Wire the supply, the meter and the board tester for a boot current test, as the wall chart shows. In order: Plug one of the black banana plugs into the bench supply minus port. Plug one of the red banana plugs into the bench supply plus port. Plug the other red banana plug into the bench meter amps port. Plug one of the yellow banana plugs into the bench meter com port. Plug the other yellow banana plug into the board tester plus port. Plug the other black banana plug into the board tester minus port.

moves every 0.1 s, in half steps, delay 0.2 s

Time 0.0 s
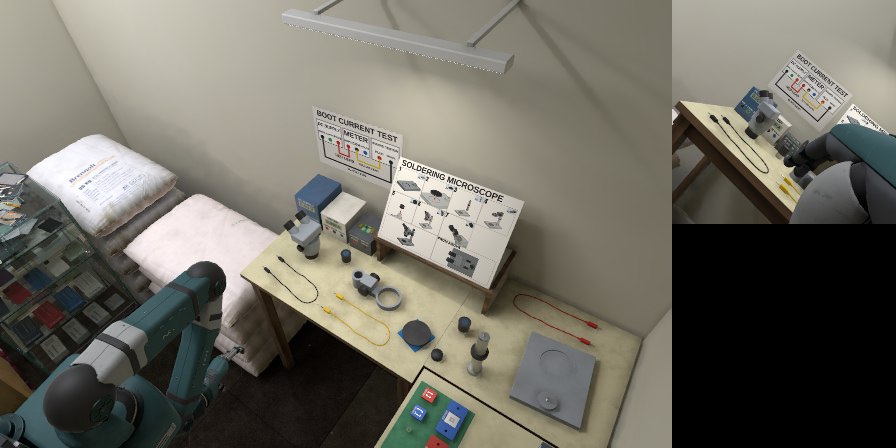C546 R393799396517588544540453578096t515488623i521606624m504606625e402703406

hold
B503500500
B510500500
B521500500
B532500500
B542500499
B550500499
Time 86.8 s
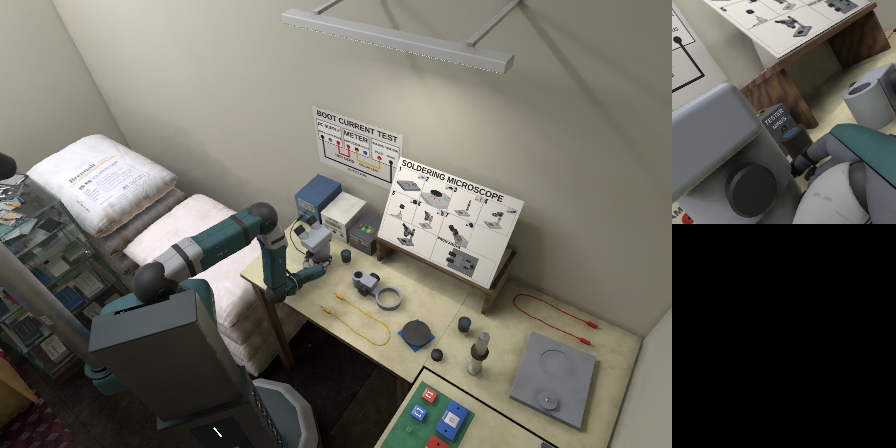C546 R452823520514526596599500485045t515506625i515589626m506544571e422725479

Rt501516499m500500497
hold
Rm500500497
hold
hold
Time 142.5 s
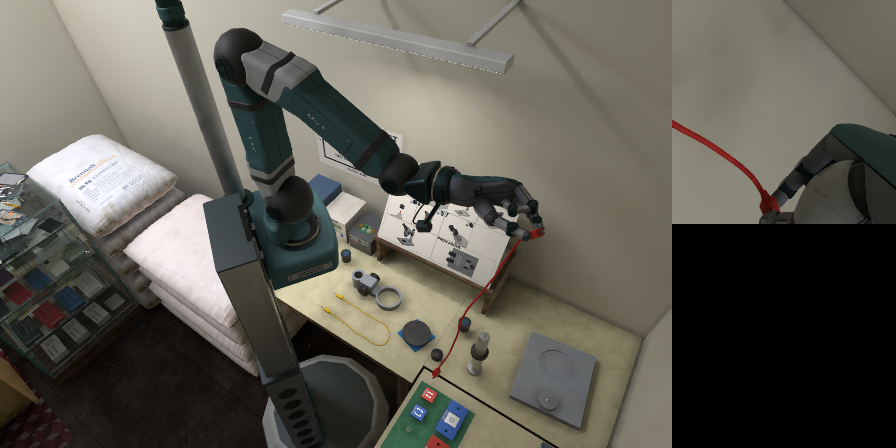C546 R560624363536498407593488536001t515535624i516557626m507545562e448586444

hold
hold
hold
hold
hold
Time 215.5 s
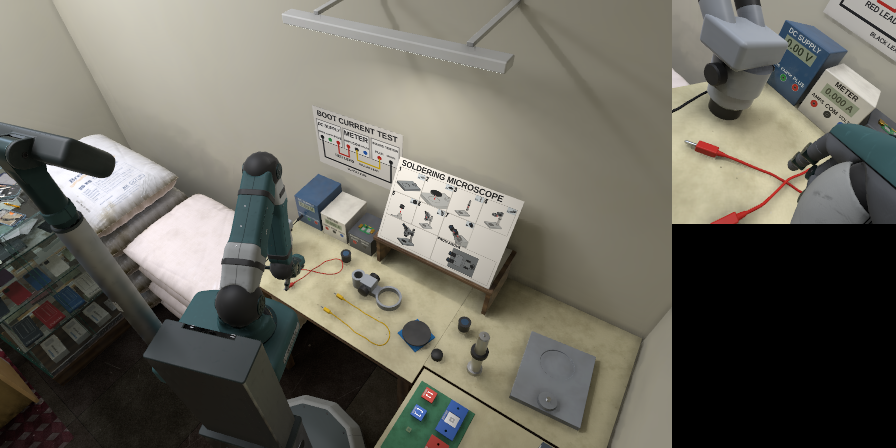C546 R432814492482598506541502591071t515488623i515606624m506543574e434675473

R495500504499488493500t500514497i500487500
R494502502499484490500t500510492i500489493
R493504504501480486500t500512484i500489488
R491504505501476483500i501489484
R490504506501474483500t501511491i501490489
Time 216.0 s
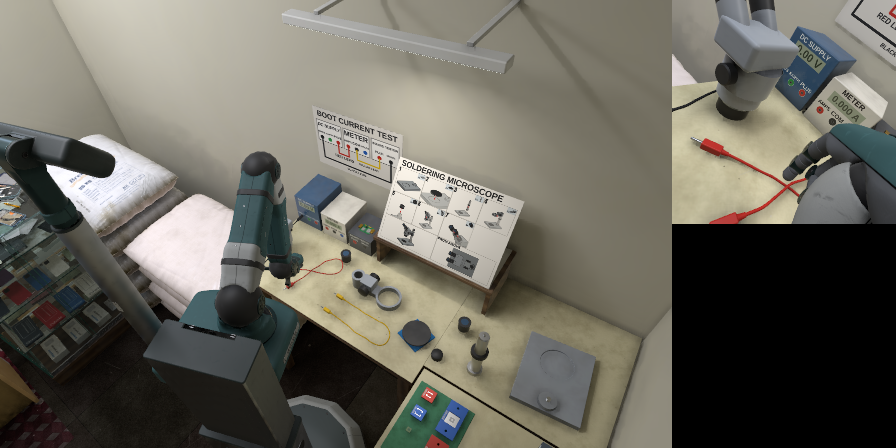C546 R431814493487599504533500594044t515507621i515588624m506543574e433675473

R490506506501474483500t501510496i501490494
R490510504501474483500t501510499i501491499
R490512504501474483500t501507499
R491514502501474483500i501495500
R493514504501474483500t499496499i500497498m500500499
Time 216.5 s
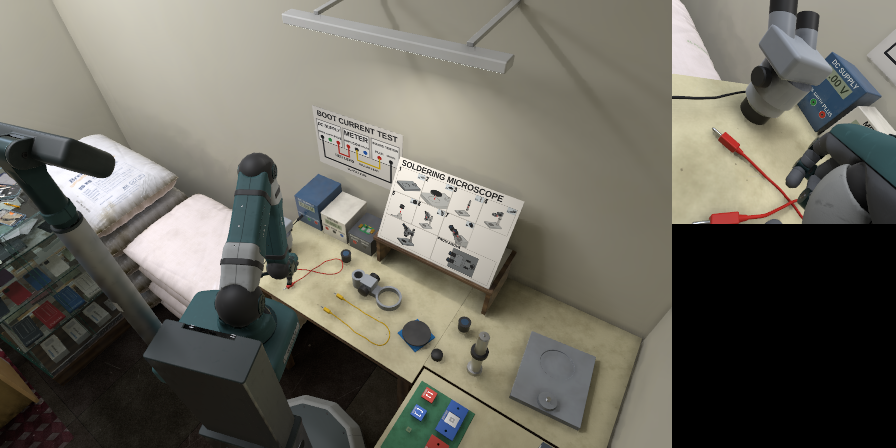C546 R429815494500600504513496599020t517522607i517572608m506543574e431677474

R493516504501474483500t500499500i500498500m500501500
R491518502503474482500t500501500
R491520502503474482500m500500501
R493522501503476482500t500503499i501496498m500500499
R493524501503476482500t500501500i500500499m500499500
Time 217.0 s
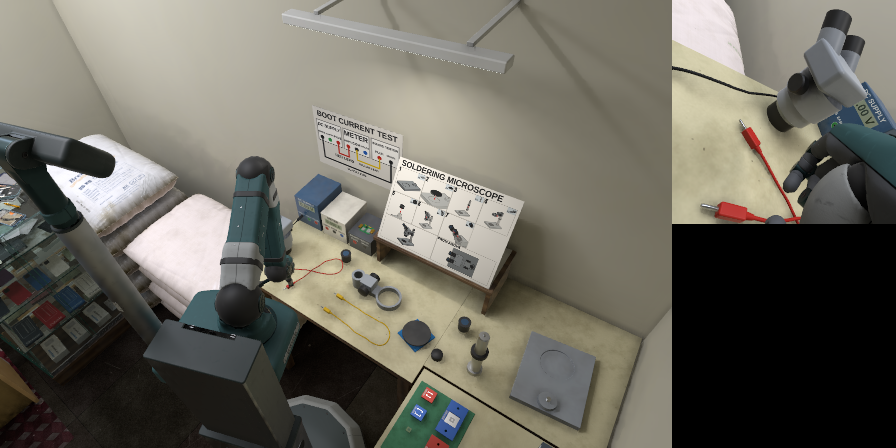C546 R428820495517598507486495599014t517526606i517566608m506544574e428682477

R494524500503476482500i500501500
R494528500503478482500m500500501
R497530500501480483500
R499528498502484487500
R499524498502488490500
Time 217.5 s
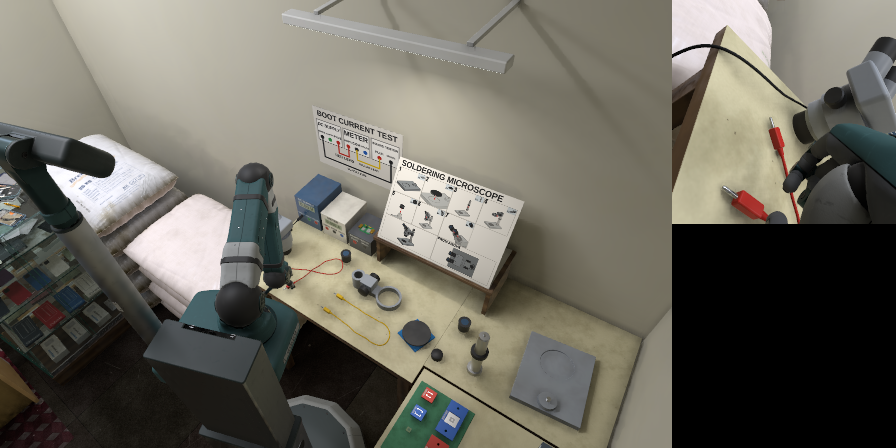C546 R427826495531594515464497593011t517528606i518566607m506543574e425690480

R499518498500492494500
R500512500502496496500
R500506500502498499500
hold
hold
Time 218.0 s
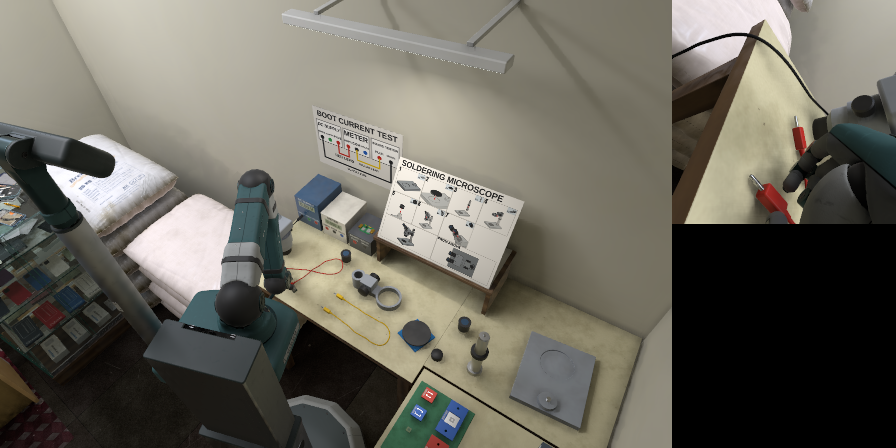C546 R427832496537591519455499589011t517528606i518566608m506543574e424697482

hold
R502502499
R500504497
R500504497
R499504498
R499504498
hold
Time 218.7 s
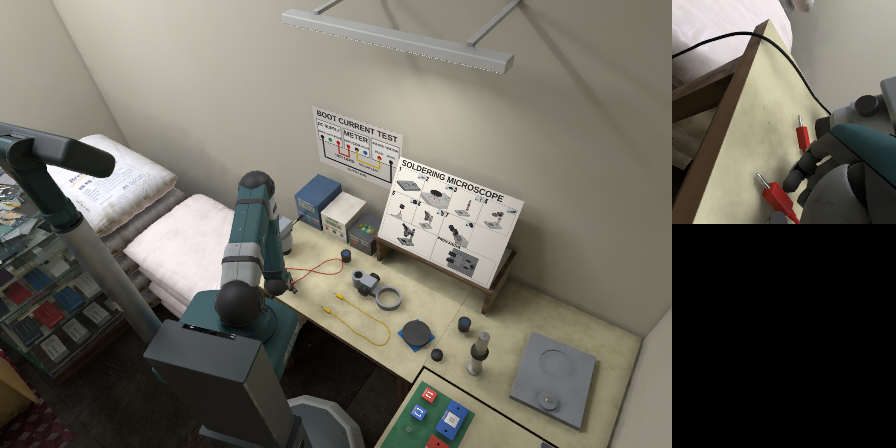C546 R427833495537591520455499589011t517528606i518566608m506543574e424698482

R500502500
hold
R500502500
hold
R500502500
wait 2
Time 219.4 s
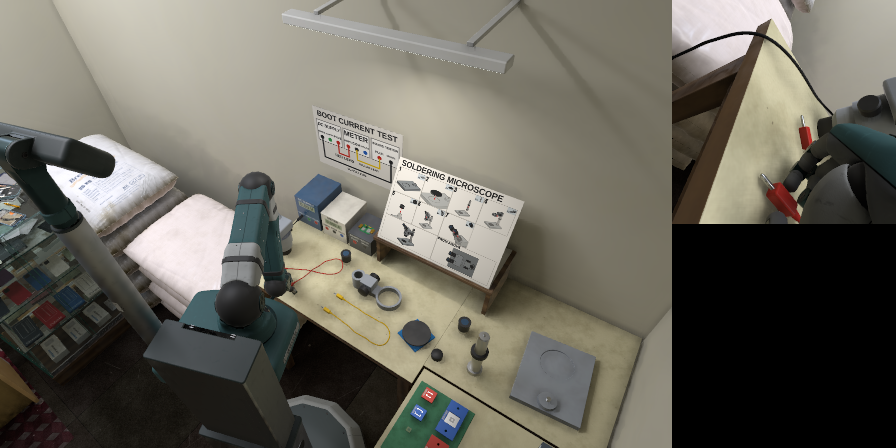C546 R427834495537591520455499589011t517528606i518566607m506543574e424699482

R502502499t500505500i500496500
hold
Ri500496500
Ri500496501
Ri500496501
Rt500497500i500496500
Rt500496500i500495500
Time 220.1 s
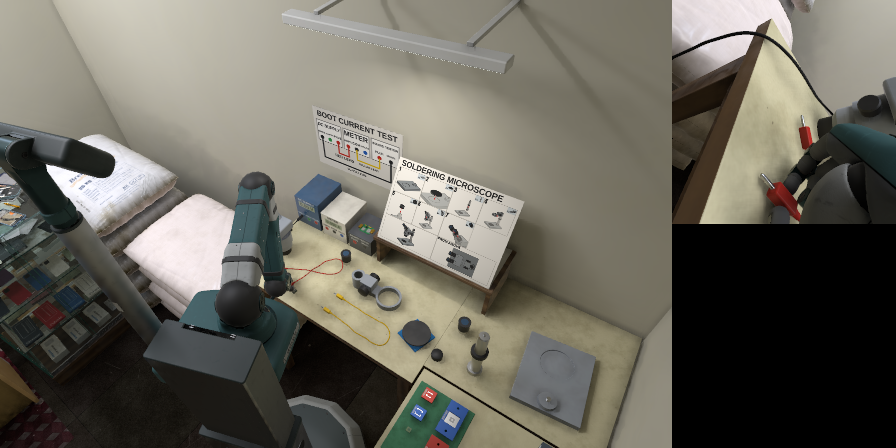C546 R427833495537591520455499589004t517533606i518561607m506543574e424699482

hold
Ri500496500
R502502499i500496500
Ri500496501
Ri500496501
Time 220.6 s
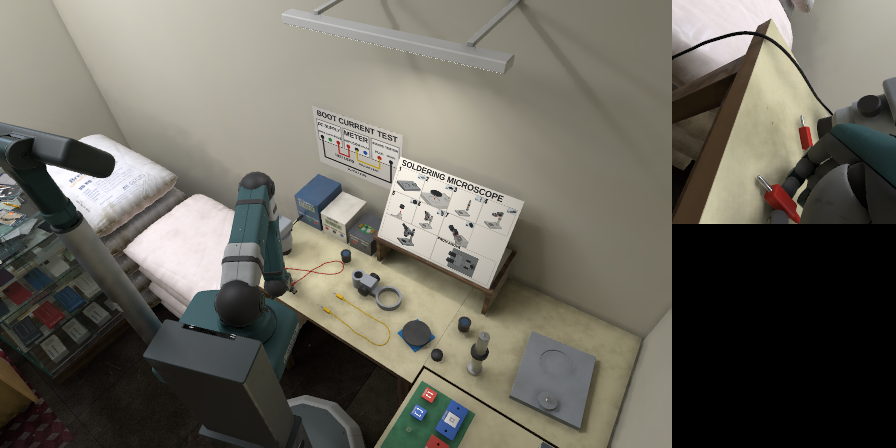C546 R427833495537591520455499589005t517529606i519556607m506543574e424699482

Rt501502500i500500499m500500499
R502502499t501504499i501499499m500500497
hold
Rt500503499i500497499m500500497
Rm500500497
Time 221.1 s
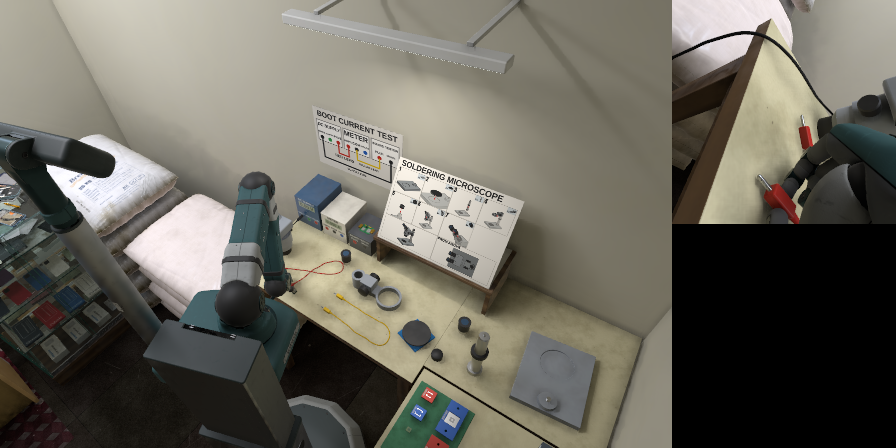C546 R427833495537591520455499589003t518531606i519555607m506543573e424699482

Rm500500497
R501502502497502503500
R503502503497506505500m500500497
R504502502495510507500
R504502502495512510500
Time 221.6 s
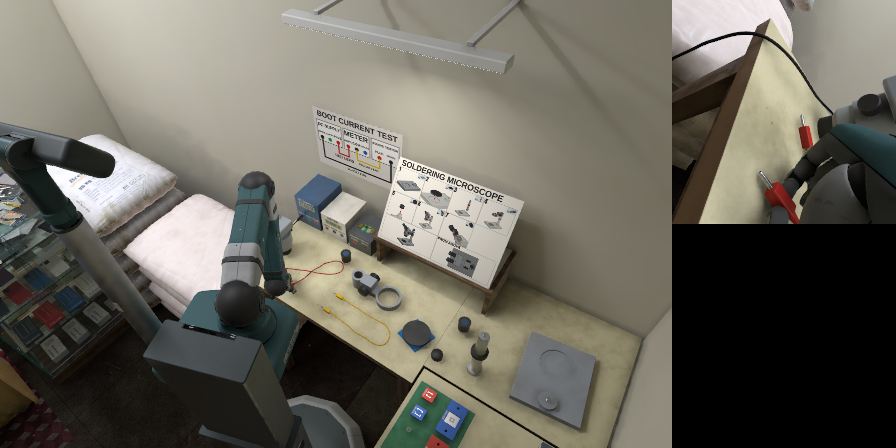C546 R427833495536591518456500590002t518532606i519555608m506543568e424698482

R504502502494516511500i501496498m500501498
R505502503493518514500
R507502502493518514500
R506502500495518512500
R504502502496518514500
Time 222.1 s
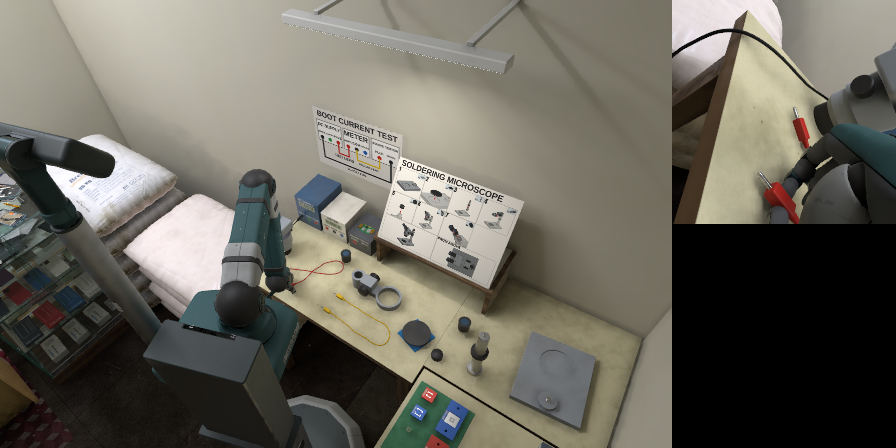C546 R427834495529595509468500595002t518532606i519555607m506544565e426696482

R504502502496518514500
R504502502496518514500
R504502502498518513500
R504502502498520513500
R504502502498520513500
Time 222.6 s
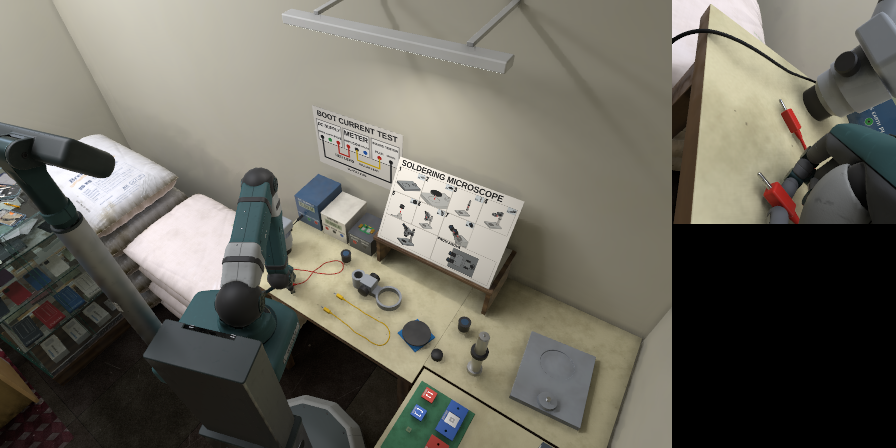C546 R427834495518598502484501599002t518532606i519555607m506545565e427694481

R504502502499520514500
R503502500501518513500t499501499
R504502499501518513500
R504502499501518513500
R503502500501520513500
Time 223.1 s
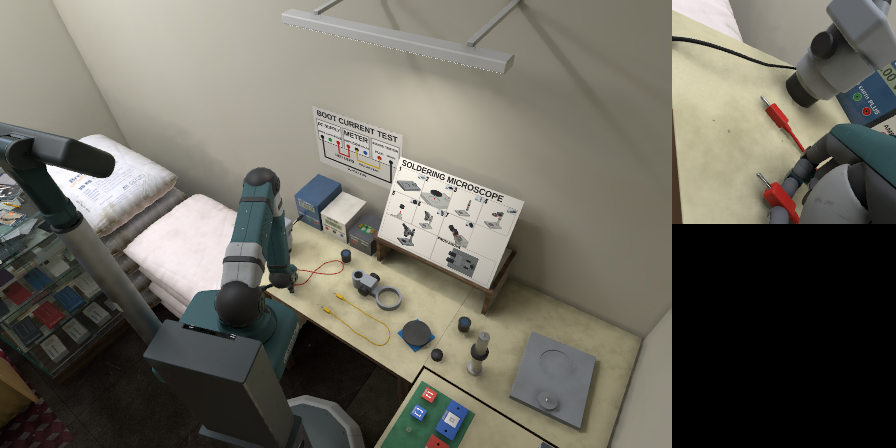C546 R427834495507600500499500600002t518532606i519555608m506545565e429694481

R503502500501518513500t499500500i500497499m500500501
R503502500501518513500
R504502499501520513500m500499502
R506500500502520511500t500502499i501497498
R506500500502518511500i501496498
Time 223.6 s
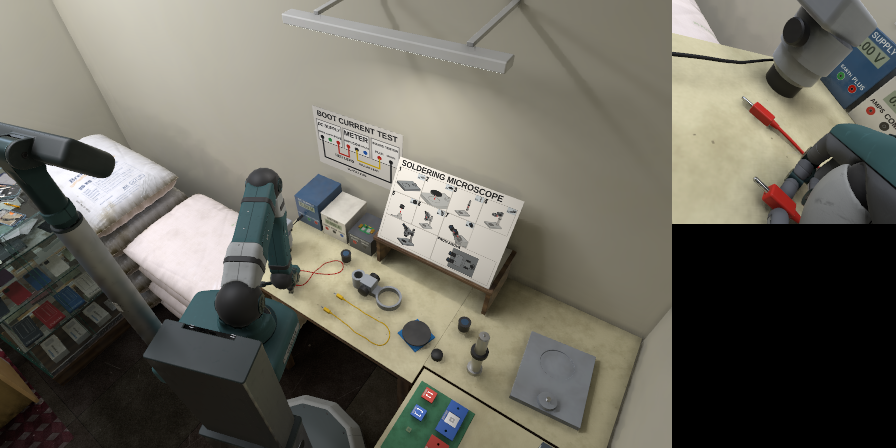C546 R427834495495600500518501598003t517531607i519555608m506544566e430695481

R503502500503518513500m500501499
R502502499505520512500t500500499i500497498m500501500
R503502497505518512500
R503502500505516512500m500500501
R503500500504514510500
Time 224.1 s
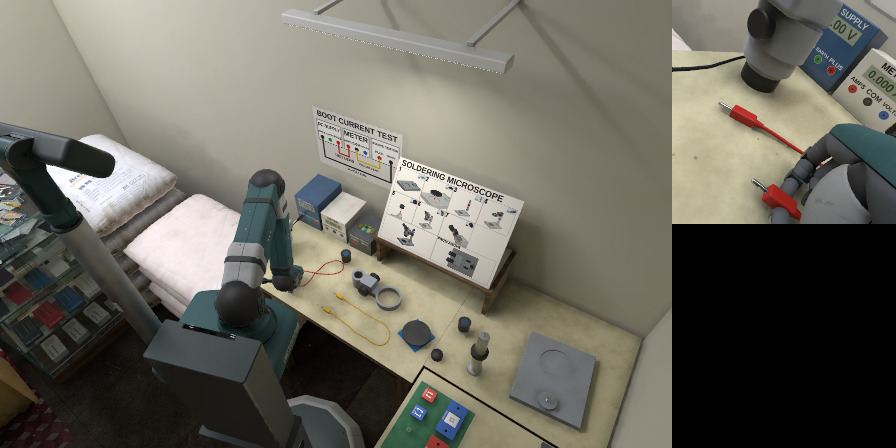C546 R428834495484599505535501594002t517532606i519555607m506544566e432696481

R501500502504512507500
R500500500502508506500
R500500500503506503500
hold
hold
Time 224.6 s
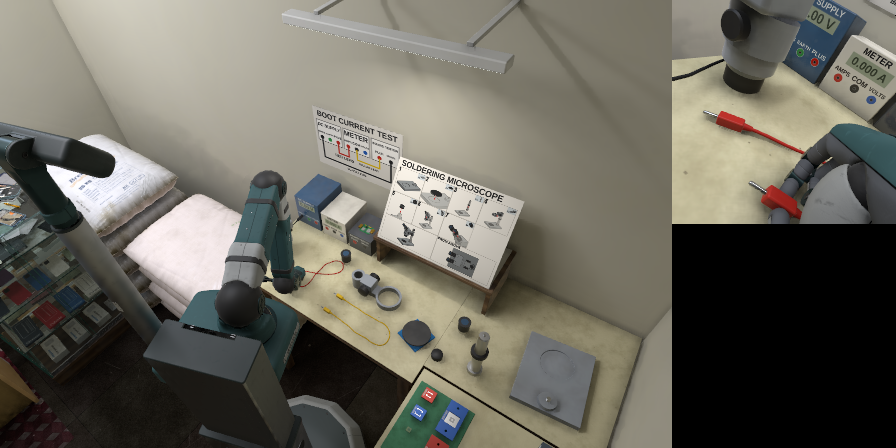C546 R428834495477597510544501590003t517531606i519555607m507544567e433698481

R500500500500500500500
hold
hold
hold
hold
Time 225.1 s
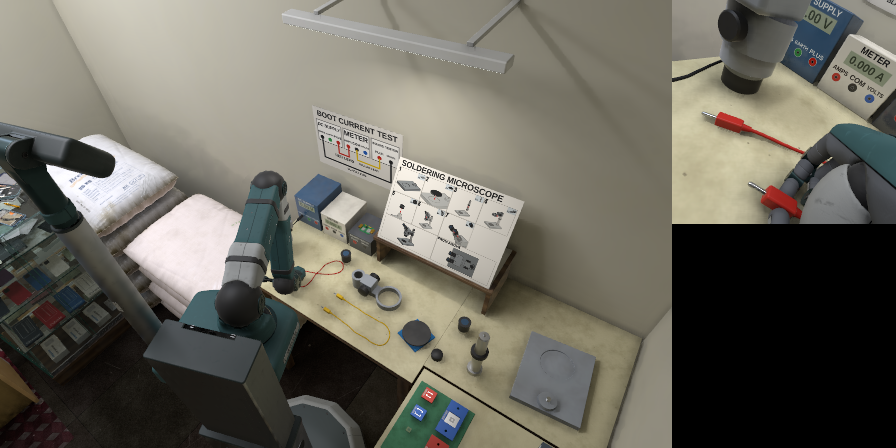C546 R428834495477597511545501589003t517531606i519555607m507544567e433698481

hold
hold
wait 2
R500500500501502502500
R501500502503504503500
R503500500501506504500
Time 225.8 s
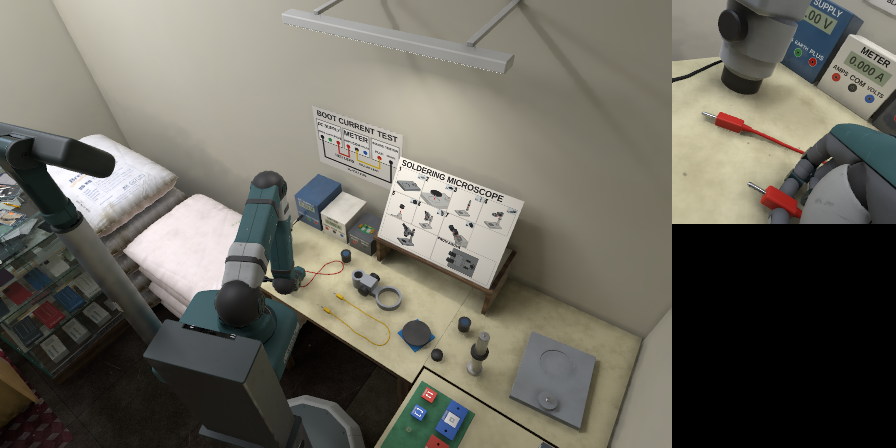C546 R428834495477597511545501589003t517531606i519555607m507544567e433698481

R503500500502508506500
R502500499505510506500
R502500499507512508500
R502498499505512509500
R503498500506512510500
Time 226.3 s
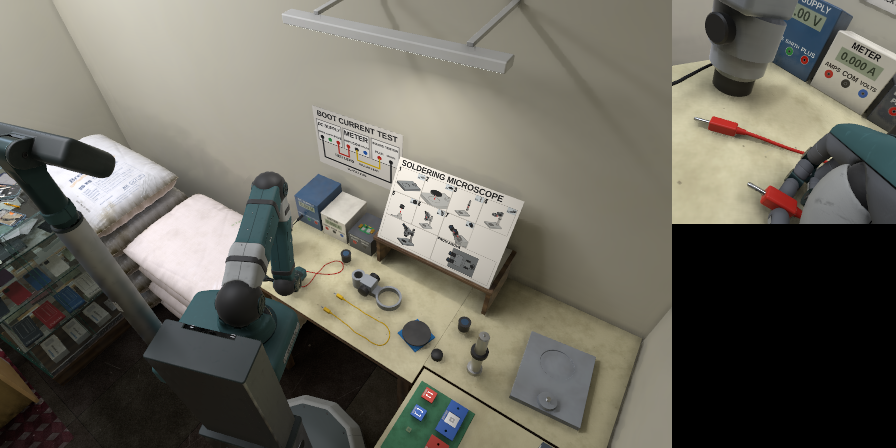C546 R428834496474595515550500587003t517531606i519555607m507544567e434699482

R503500500508512509500
R503502500508512509500
R503500500506512510500
R501500502506512510500
R501500502507510508500
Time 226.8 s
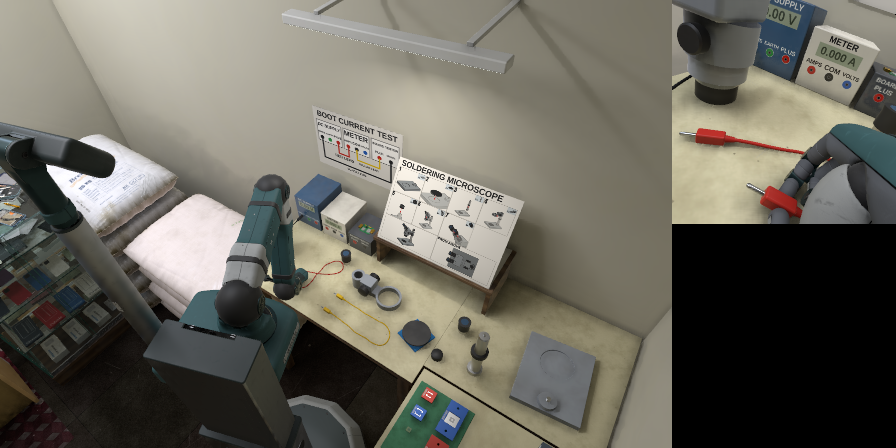C546 R429834496468592524559500580003t517531606i519555607m507544567e434702482

R501500502505508506500
R502502499504506505500
R502502499504504505500
hold
hold
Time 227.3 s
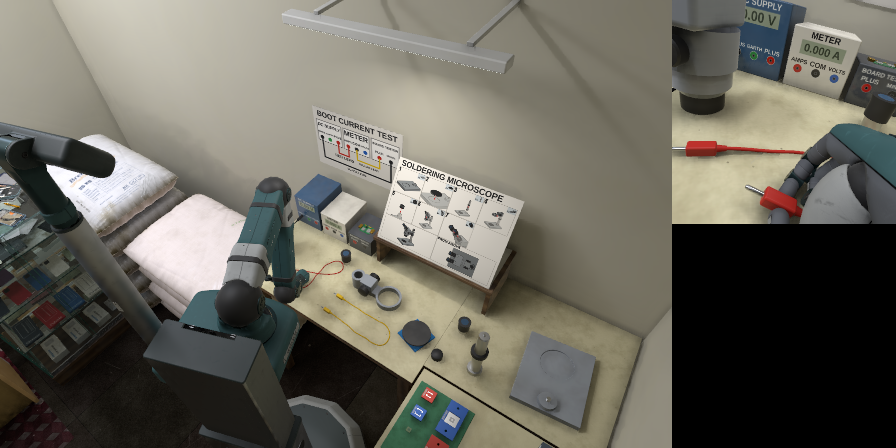C546 R429834496464588531566500575003t517531606i519555607m507544567e435705482

R500500500500500500500
hold
hold
hold
hold
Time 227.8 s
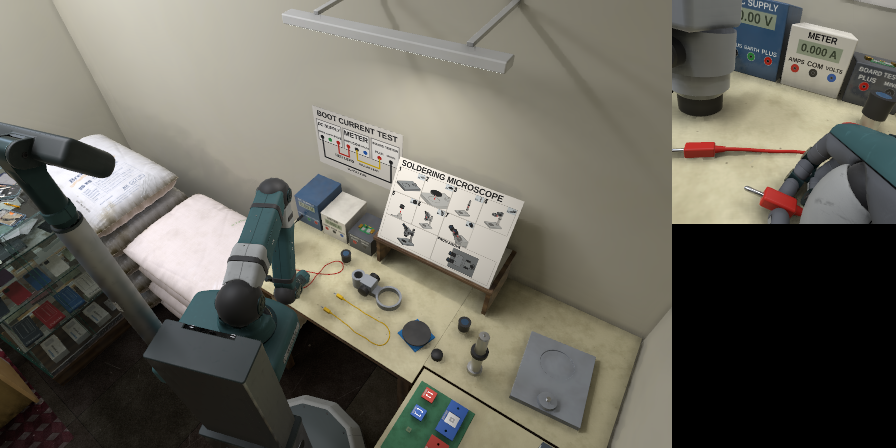C546 R429834496464588532567500574003t517531606i519555607m507544567e435705482

hold
R502500499
hold
hold
hold
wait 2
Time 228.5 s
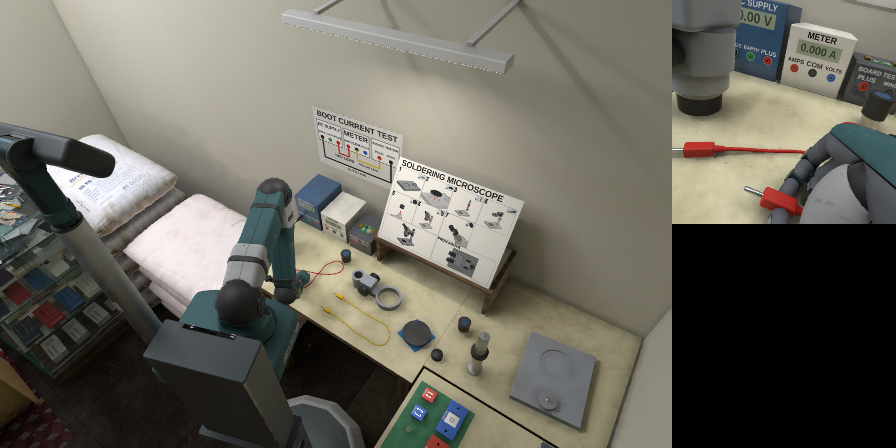C546 R429834496464588532567500574003t517531606i519555607m507544567e435705482

hold
hold
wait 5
R500492503t501501500i501497499m500500501
R500484503t501502500i501496498m500500499
R500480503
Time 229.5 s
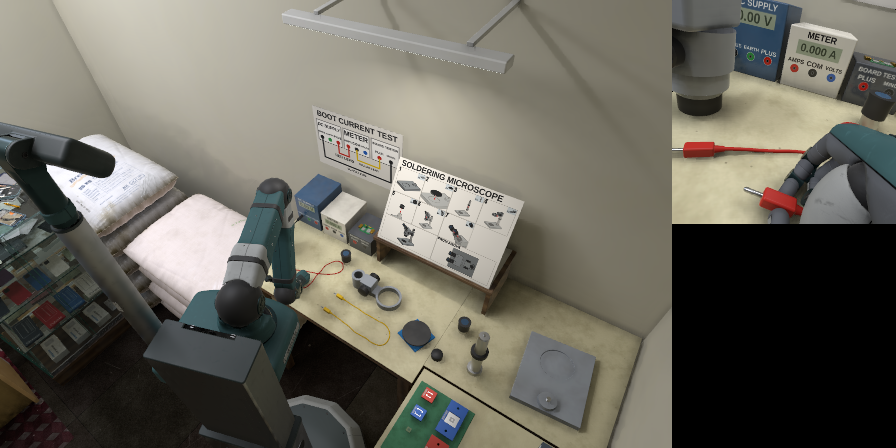C546 R429834496464588532567500574003t517531606i519555607m507544567e435705482

R500482503t501503499i501495498m500500498
R500482503m500500498
R500480503t500502498
R500480503
R500482503
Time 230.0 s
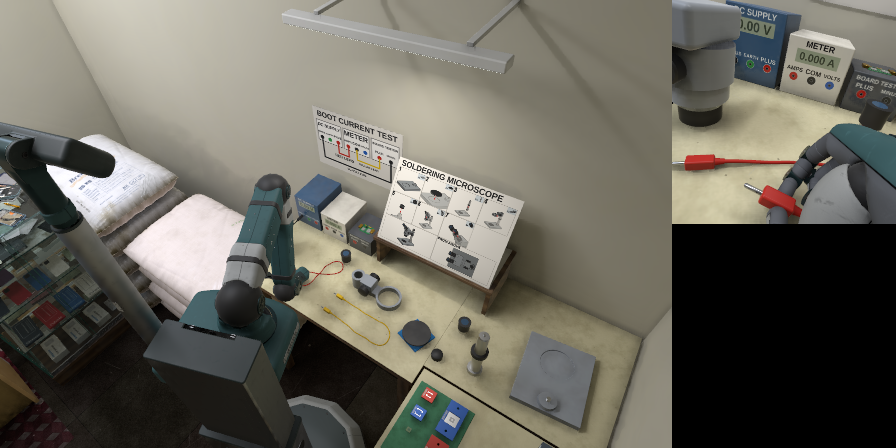C546 R429830497464588532567500574002t518532607i520555608m507544565e435701482

hold
R498496501
hold
hold
R504496502497504503500t500503498i500494496
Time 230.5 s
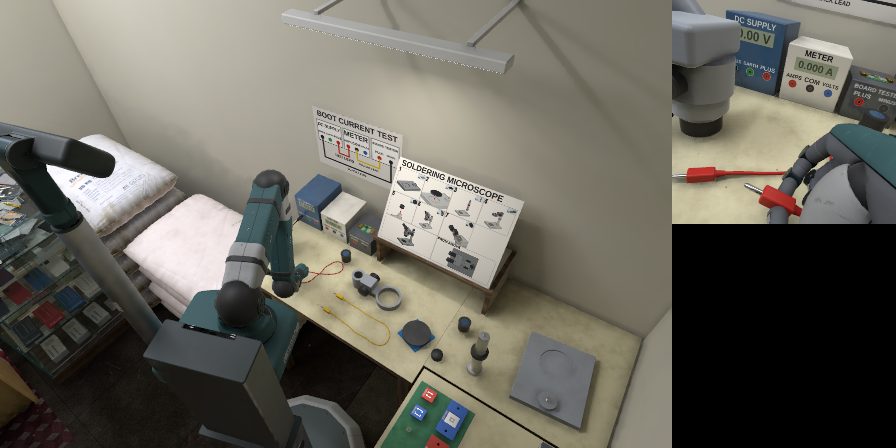C546 R429826498464587532567500575002t518532607i520555608m507544565e435697481

R507490505497506505500t500505497i501492495m500501499
R511486506494510508500
R514482509491512511500
R516478512489516512500m500500499
R519476513488520516500
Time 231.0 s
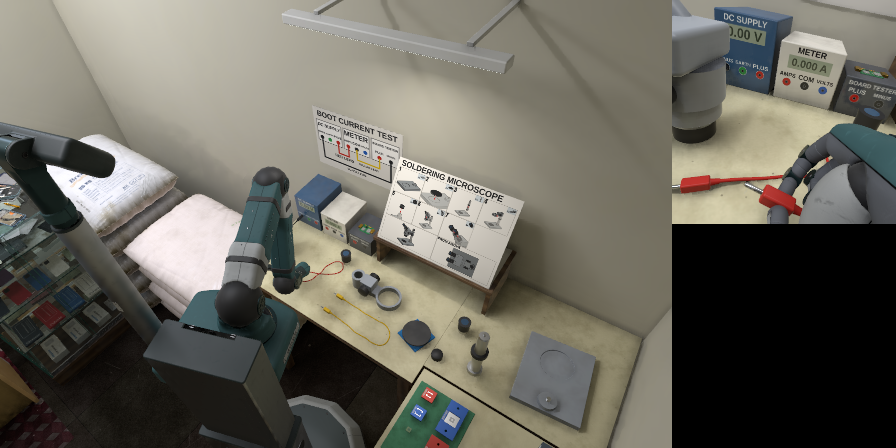C546 R430824499462587531571506571001t518533607i520555608m507545564e435693480

R520476514488522516500
R520478517488522516500t500505497i500491494
R520482517488522516500t500504498i500492495
R519486518488522516500
R519488518489522515500t500504497
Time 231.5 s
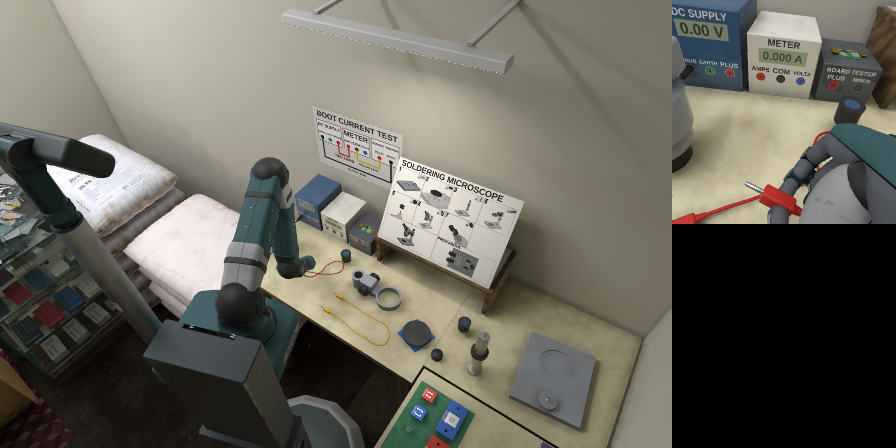C546 R434819502456585530579521557001t518533607i519555608m507545563e438682475

R516492518489522515500
R517492520489524515500
R516494518489524515500
R516496518491524514500
R514496519491524514500
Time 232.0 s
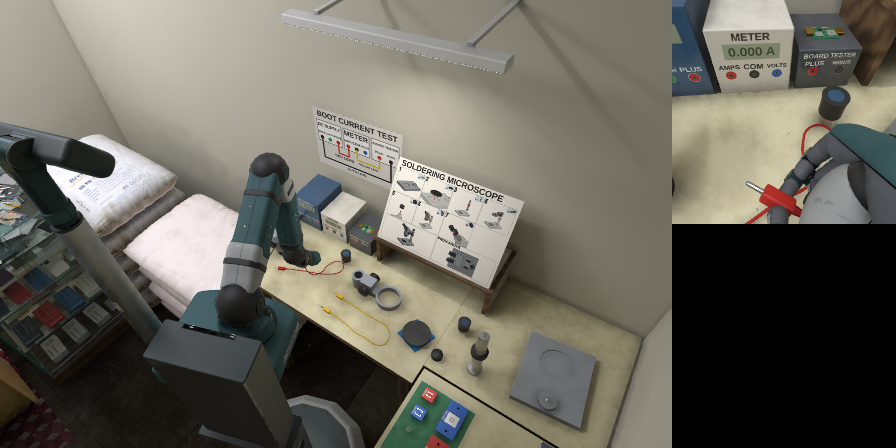C546 R438815507450580532585540534001t518533607i519555608m507545563e439676472

R514496519491524514500
R511496519489524512500
R511498519489526512500
R511498522492526512500
R511498522491526511500t500506496i502490494
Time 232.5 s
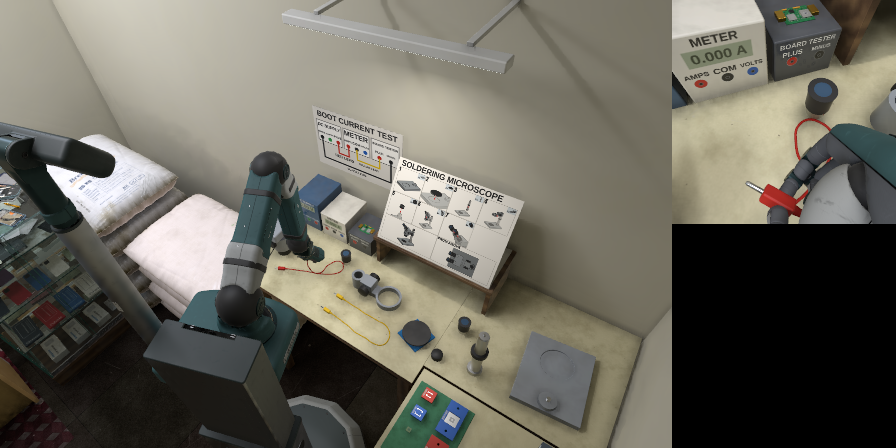C546 R441814513448577536585552511001t518533607i519555608m507545563e440674471

R511498522491526511500t500505497i502491495
R513498524492526509500i501492495
R511498525492526509500t500506496i501490494
R508500527492528509500t500508495i502489493
R506504532492528509500t500509495i503488492
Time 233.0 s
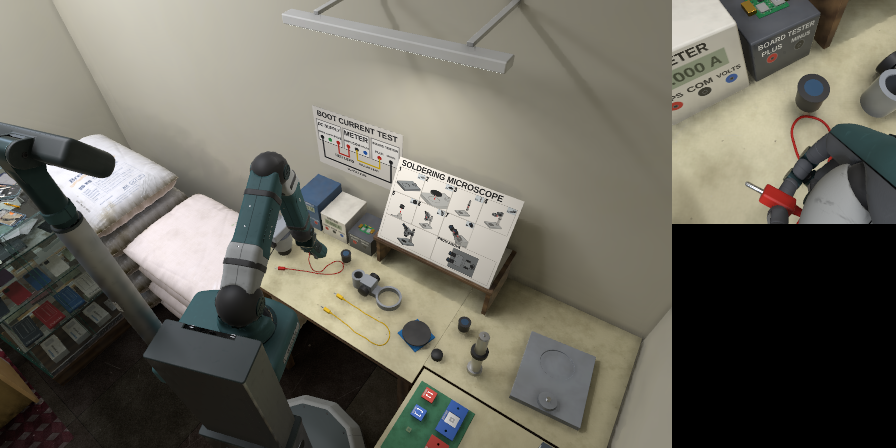C546 R444814519449575543578561487001t518533607i519555607m507545563e440674471

R505510536494528508500t500511494i503486491
R502514538494528508500t500512493i503485490
R497518540494526508500t501513493
R494520542494526508500i503485490
R493522543494524505500
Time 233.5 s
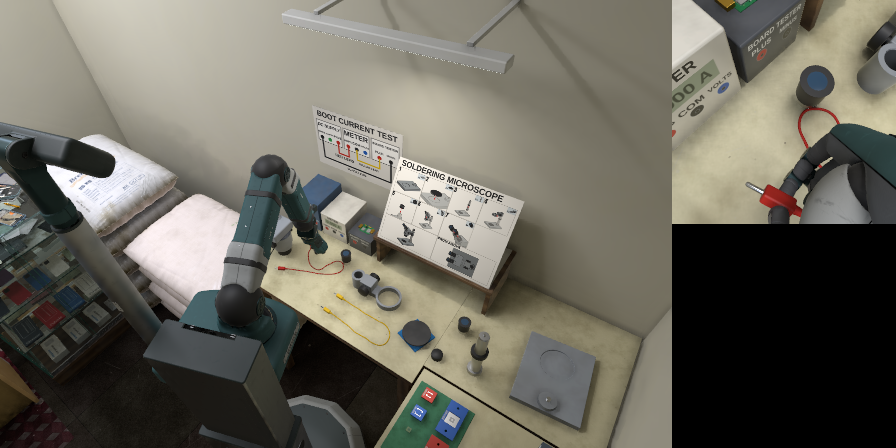C546 R445816528455574551567565464001t517534607i519554607m507545563e439678473

R493520543495522504500
R495518536495520504500
R495516531497518503500
R497512524498512501500t501511493i502486491
R497508518500508500500t501507496i502490494m500500499
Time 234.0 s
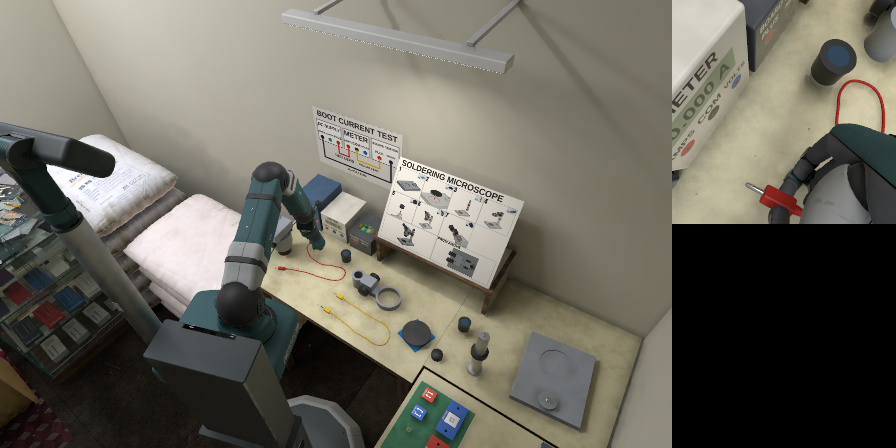C546 R444822539462574555554566448001t517534607i519554607m507545563e437687478

R498504510500504500500t500504498i501492496
hold
Rt500504497
R502500499500500500500
hold
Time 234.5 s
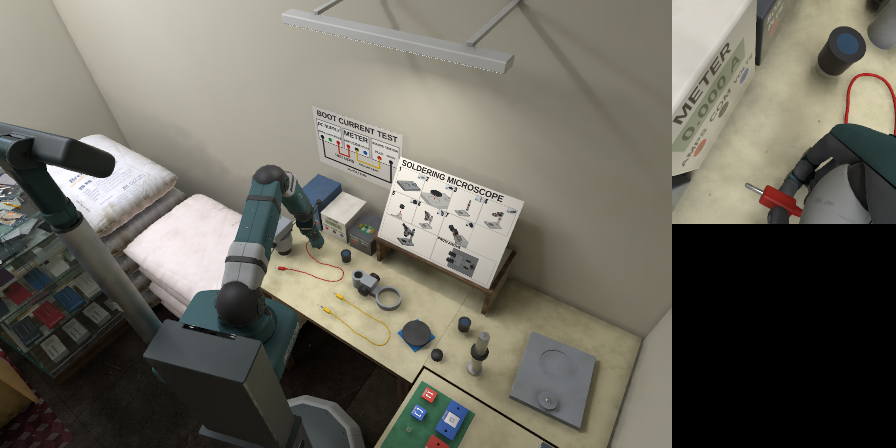C546 R444823543464574557551566445001t517533607i519554608m507545562e436691479

hold
R498502501t501506496i502491494m500500501
R497502505i502490494
R495502510503500500500
R495504512504500499500
R495506515504500499500
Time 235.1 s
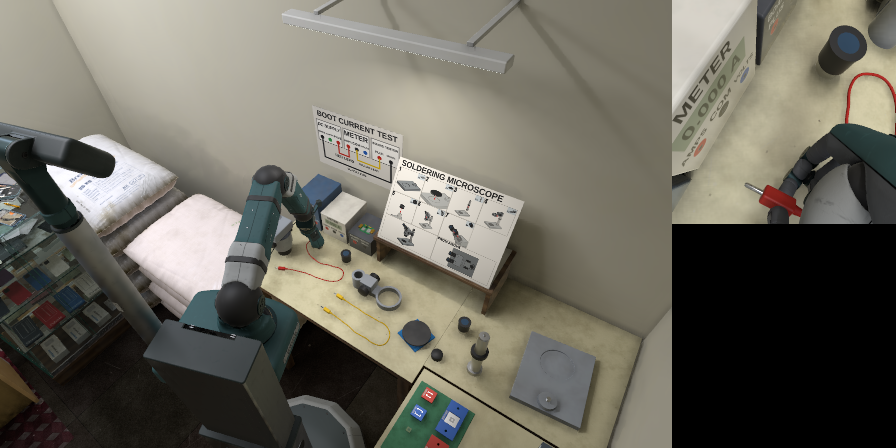C546 R443823543464574557551566445001t518533607i520554608m507545563e436691479

R493504519504498499500
R492504521
R492504521503500500500
R492504521503500500500
R493504522
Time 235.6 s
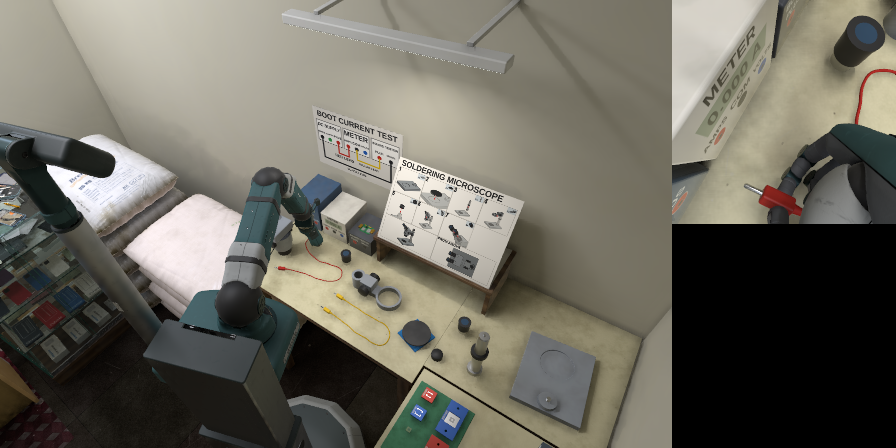C546 R442824547464572559552568448001t518533607i520554608m507545563e435694480

R494504521
R493506519
R494504521
R497502521
R500500518
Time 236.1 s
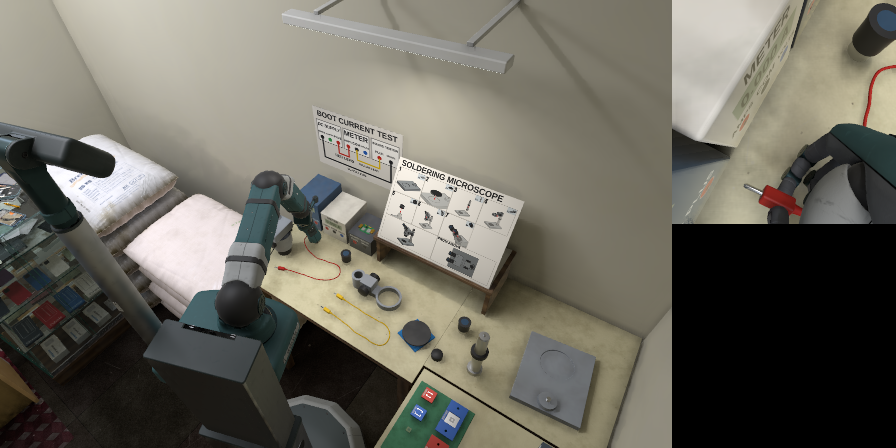C546 R440826553464572560552569449001t518533607i520554608m507545563e433698481

R500500516
R501500513
R502500509
hold
R501500502
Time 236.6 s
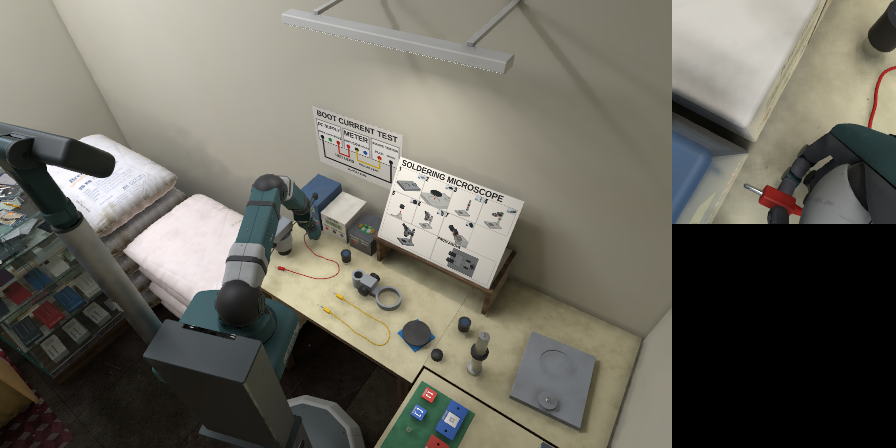C546 R439826558464572560551569449001t518533607i520554608m507545563e433702482

hold
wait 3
R504500502
R505500503
R505500503
hold
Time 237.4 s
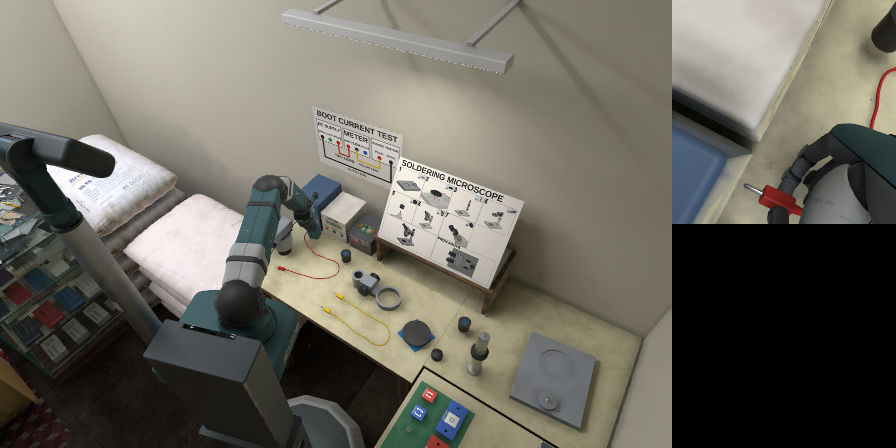C546 R440826558464571560552569449001t518533607i520554608m507545563e433702482

R503498503
R504498505
R504500505
R504500505
hold
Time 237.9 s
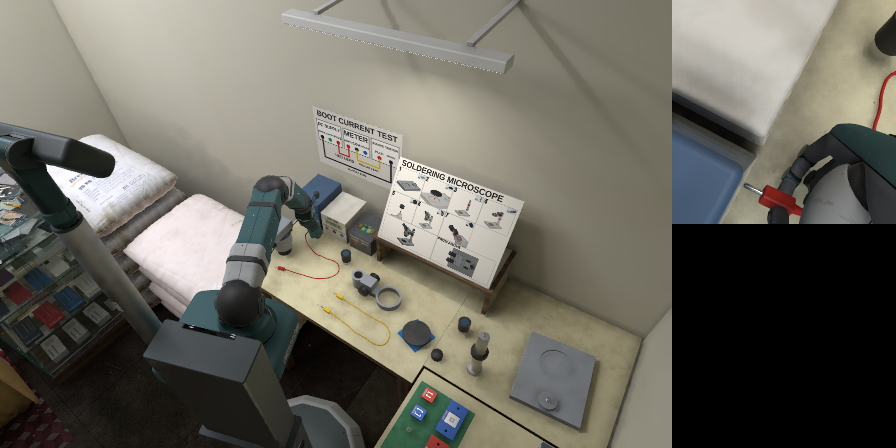C546 R441826559464572560552569449001t518533607i520554608m507545563e434703482

R503500503
R503500503
R503500503
R504500505
R505500506t502508495i501490493
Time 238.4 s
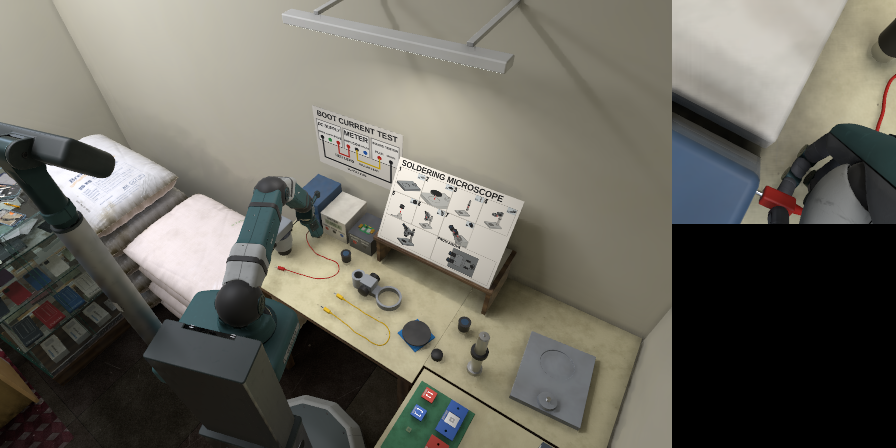C546 R442826560464572560552569449001t517533607i520554608m507545563e434704482

R505500506t502510494i501488492
Rt503511493i502486491
Rt503513492i503485490
R501500502t504516491i504483488
Rt504517490i503482487
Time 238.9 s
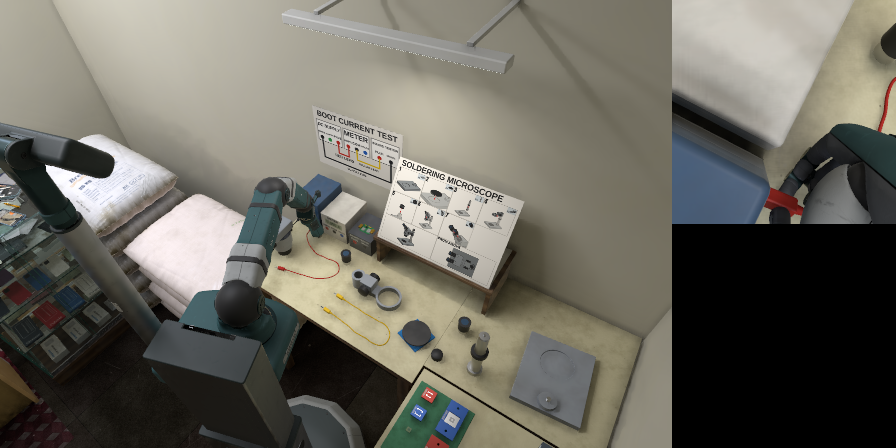C546 R442826561464572560552569449001t516534606i519554607m507545563e434705482

Ri504482487
hold
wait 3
R501500504
R502500509
R504500510
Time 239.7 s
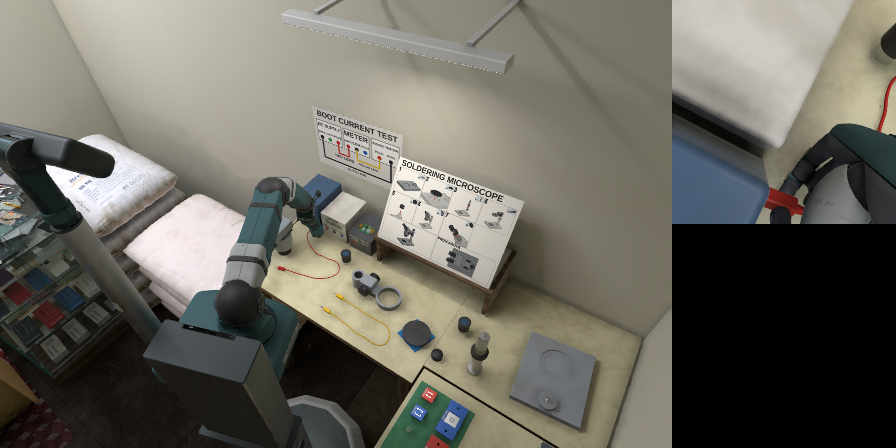C546 R442826561464572560552569449000t516534606i519554607m507545563e434704482

R505498509
R506498510
hold
R505500509
R506500510
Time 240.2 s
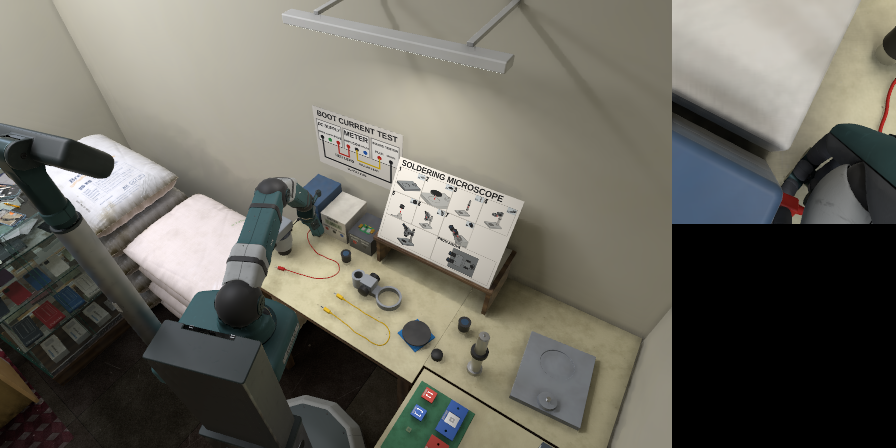C546 R443826561464572560552569449000t516534606i519554607m507545563e434705482

hold
R505500512
hold
R506498513
hold
Rt505517490i504483489
hold
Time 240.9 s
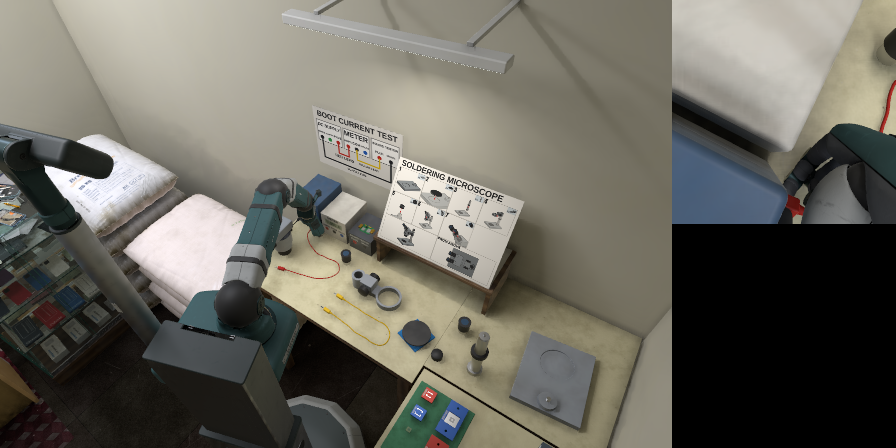C546 R443826562464572560552568449000t515534606i519554607m507545563e434706482

hold
hold
hold
hold
R508500512
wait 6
R506500513
hold
hold
hold
R506498513
R508498515
hold
R508498515
hold
R508498515
R509498516
hold
hold
